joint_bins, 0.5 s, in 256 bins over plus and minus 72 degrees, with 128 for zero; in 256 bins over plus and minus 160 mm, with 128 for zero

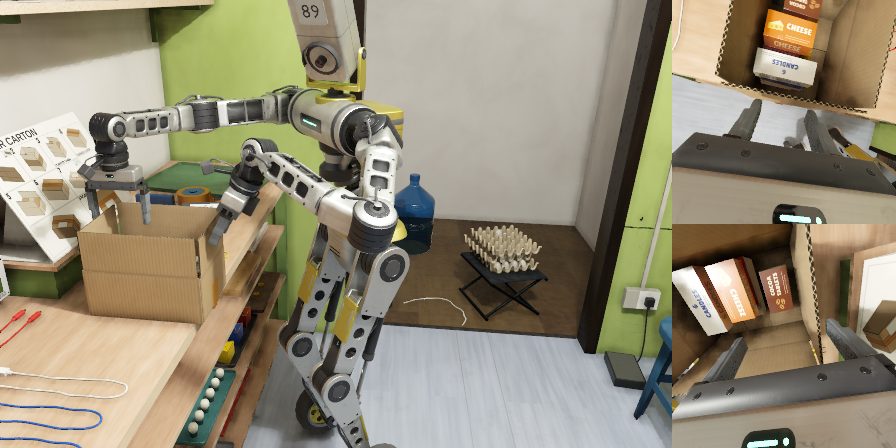R joints 90 -6 -80 30 82 -95 -20, 588 -21 191, 0 0 -100, 82 -57 0, 110. L joints 55 55 -51 130 66 -86 31, 413 157 185, 39 -26 -88, -57 -82 0, 60. Torso joints 438. Base. Camera 733 1264 675, -45 -81 -38, -88 48 1

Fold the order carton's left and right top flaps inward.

127 131 128 137 128 127 134 255 129 124 127 125 127 127 128 139 128 128 128 128
